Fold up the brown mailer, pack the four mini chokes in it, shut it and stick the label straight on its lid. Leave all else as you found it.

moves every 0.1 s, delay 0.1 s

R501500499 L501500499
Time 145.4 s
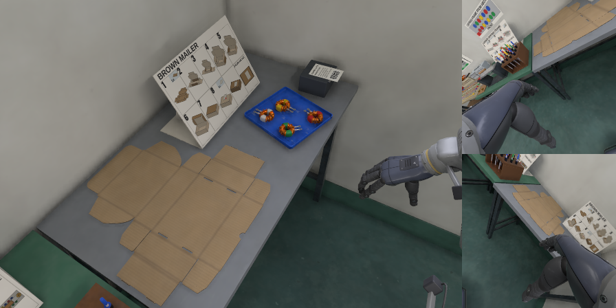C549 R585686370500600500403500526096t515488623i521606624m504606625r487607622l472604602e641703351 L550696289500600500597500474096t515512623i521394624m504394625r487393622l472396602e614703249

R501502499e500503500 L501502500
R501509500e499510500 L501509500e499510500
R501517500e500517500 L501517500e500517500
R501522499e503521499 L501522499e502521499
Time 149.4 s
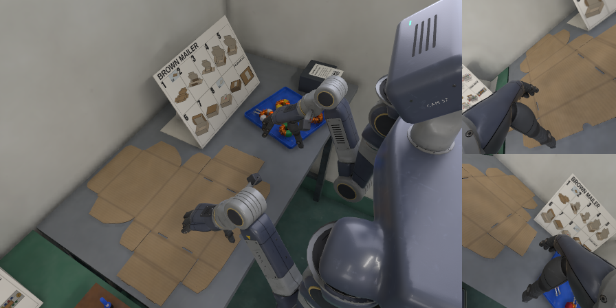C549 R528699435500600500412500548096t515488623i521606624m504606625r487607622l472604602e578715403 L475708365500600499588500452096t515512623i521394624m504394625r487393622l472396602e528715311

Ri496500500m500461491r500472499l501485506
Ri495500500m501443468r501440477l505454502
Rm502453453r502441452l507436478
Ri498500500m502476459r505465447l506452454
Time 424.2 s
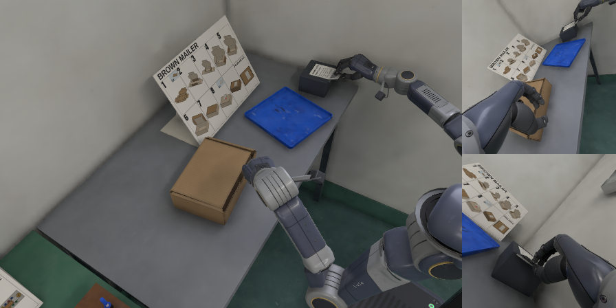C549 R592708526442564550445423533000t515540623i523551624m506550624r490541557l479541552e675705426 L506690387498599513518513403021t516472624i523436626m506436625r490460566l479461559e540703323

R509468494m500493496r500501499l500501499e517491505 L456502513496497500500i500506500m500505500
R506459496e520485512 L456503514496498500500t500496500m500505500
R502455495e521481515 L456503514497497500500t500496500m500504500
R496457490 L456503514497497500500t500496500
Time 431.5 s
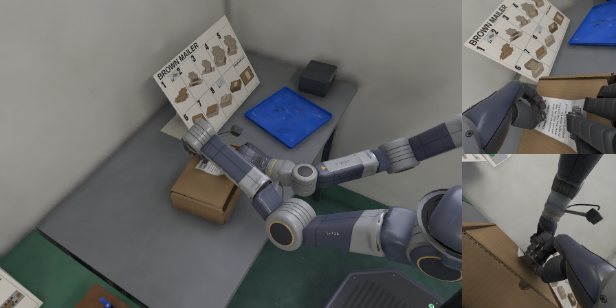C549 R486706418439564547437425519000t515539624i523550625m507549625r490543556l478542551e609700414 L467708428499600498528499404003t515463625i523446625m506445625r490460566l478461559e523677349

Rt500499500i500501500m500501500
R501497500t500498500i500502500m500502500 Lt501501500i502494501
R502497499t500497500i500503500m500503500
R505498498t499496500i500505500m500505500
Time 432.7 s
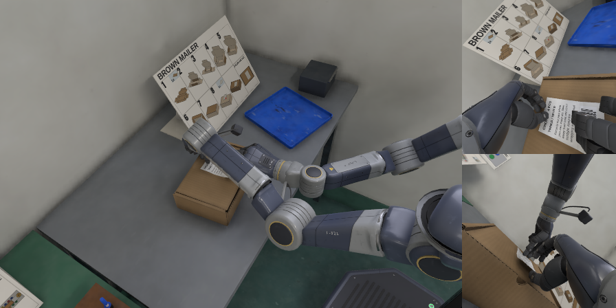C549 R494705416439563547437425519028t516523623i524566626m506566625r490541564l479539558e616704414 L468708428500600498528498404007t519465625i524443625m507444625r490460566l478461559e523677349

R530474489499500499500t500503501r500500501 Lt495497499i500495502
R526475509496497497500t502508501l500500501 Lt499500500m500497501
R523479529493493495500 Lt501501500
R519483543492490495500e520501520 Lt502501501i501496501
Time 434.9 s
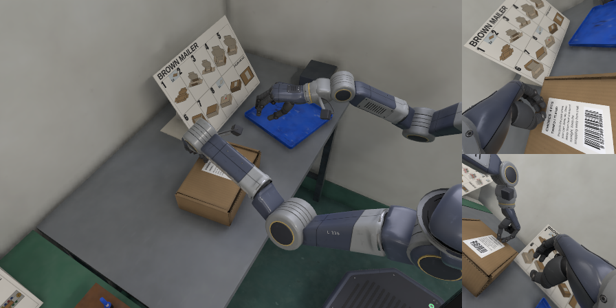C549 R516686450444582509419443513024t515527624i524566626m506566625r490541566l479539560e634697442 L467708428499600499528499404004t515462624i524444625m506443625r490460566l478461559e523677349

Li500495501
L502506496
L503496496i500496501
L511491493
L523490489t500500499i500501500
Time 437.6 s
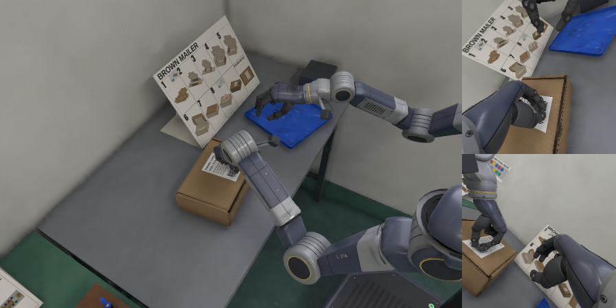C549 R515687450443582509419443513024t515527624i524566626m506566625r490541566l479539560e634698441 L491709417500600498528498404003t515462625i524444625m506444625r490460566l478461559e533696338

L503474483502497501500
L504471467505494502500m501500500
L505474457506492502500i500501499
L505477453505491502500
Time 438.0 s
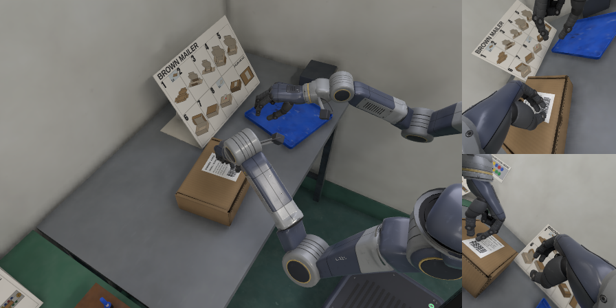C549 R515687451443582509419443513024t515527624i524566626m506566625r490541566l479539560e634698441 L493699407498600502534503406005t515463624i524443626m506444626r490460566l478461559e535699332

L505479452505491502500t500500501
L504478453505491502500m500500499
L504477453505490502500
L505476451505490502500
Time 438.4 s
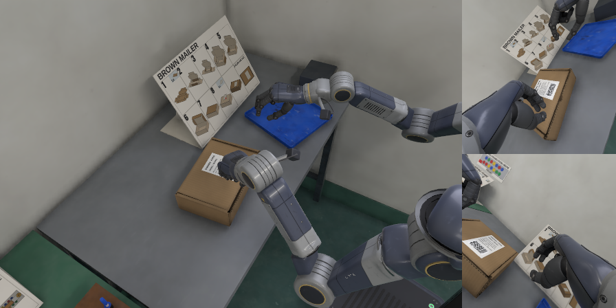C549 R515687450443582509419443513024t515527624i524566626m506566625r490541566l479539560e634698441 L495689387493599510547512412004t515463625i524444625m507444625r490460566l478461559e540703324

L505477450505491502500
L504479453505492502500
L503488471503495501500
hold
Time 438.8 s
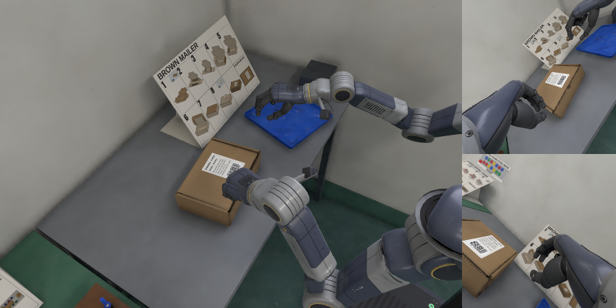C549 R515687450443582509419443513024t515527624i524566626m506566625r490541566l479539560e634698442 L498680367487598517557521421004t515463625i524444625m507444625r490460566l478461559e541705319

hold
hold
L501499499
hold
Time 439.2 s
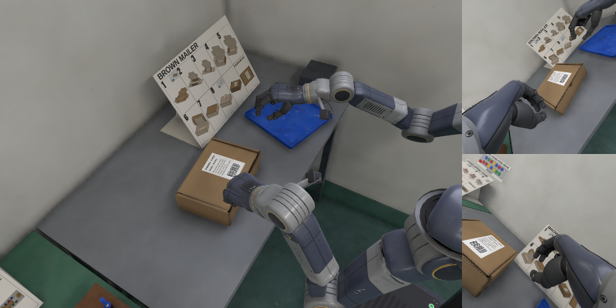C549 R515687451443582509419443513024t515527624i524566626m506566625r490541566l479539560e634698442 L498680367488598516557521421004t515463625i524444625m507444625r490460566l478461559e541705319

hold
L501499500
L502499498t500508500i500491501m500491501e500499496
L504498494t500517500i500483501m500483501
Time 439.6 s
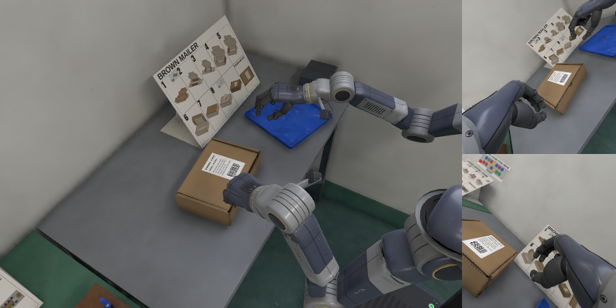C549 R515687450443582509419443513024t515527624i524566626m506566625r490541566l479539560e634697441 L498679366488598516557520421004t515463625i524444625m507444625r490460566l478461559e541705318

L505497491i500483500m500483500
L506497491t500511500
L504498493
L502499496
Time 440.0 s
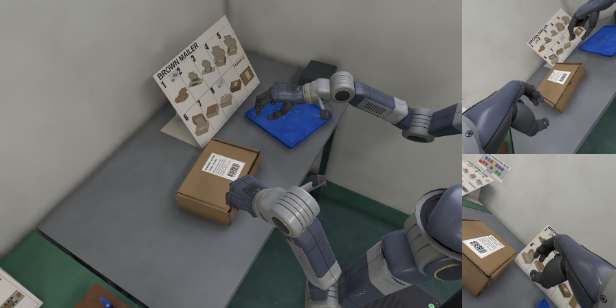C549 R515687450443582509419443513024t515527624i524566626m506566625r490541566l479539560e634697441 L500679363487598516557521421038t515480625i524426625m507426625r490460566l478461559e541705317

hold
hold
L501499500
hold
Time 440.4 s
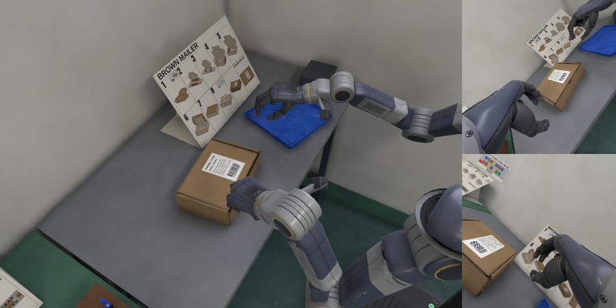C549 R515687450443582509419443513024t515527624i524566626m506566625r490541566l479539560e634697441 L500679363488598516557521421040t515481625i524426625m507425625r490460566l478461559e541705317

hold
hold
hold
hold
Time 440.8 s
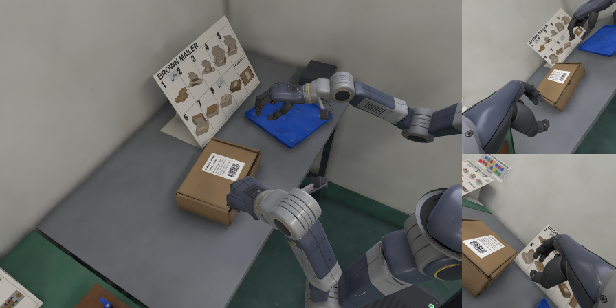C549 R515687450443582509419443513024t515527624i524566626m506566625r490541566l479539560e634697441 L500679363488598516557521421040t515481625i524426625m507425625r490460566l478461559e541705317

hold
hold
hold
hold
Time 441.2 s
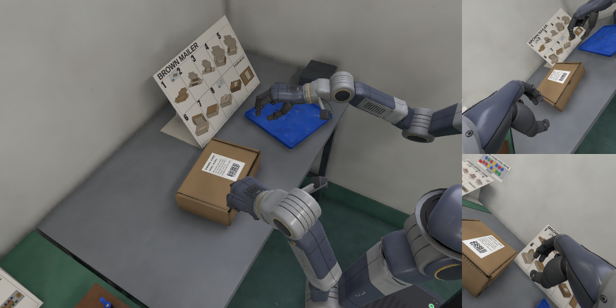C549 R515687450443582509419443513024t515527624i524566626m506566625r490541566l479539560e634697441 L500679363488598516557521421040t515481625i524426625m507425625r490460566l478461559e541705317

done
